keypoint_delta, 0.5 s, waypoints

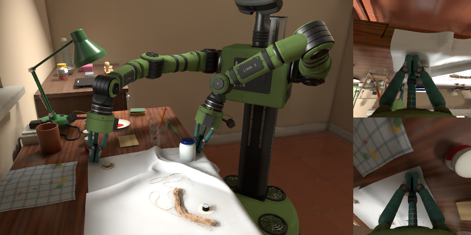R -261 437 755, -20 95 -26, -39 16 91, 6. L 67 437 818, -33 94 -12, 74 17 -65, 6. Camera 1202, 0 37 93, 100 0 0

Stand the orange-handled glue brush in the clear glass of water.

R496503496501499497497501505 L503503501504501498497499504
